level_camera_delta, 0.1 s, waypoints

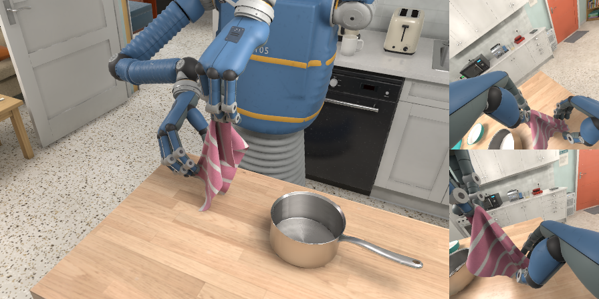R -62 645 878, 50 69 -52, -72 0 -69, 45, tips 26 39 198, 37 111 200, 7 111 200, -22 112 194. L -7 443 811, 0 100 1, 55 -1 83, 0, tips 25 -63 198, 37 -84 201, 8 -81 199, -22 -81 194. Camera 737, 0 57 82, 100 -1 0

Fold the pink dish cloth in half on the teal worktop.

R510515490500499500501t500500500i500500500m500499499r500500500 L500500500500500500500t505466486i499522491m500507497r500499500
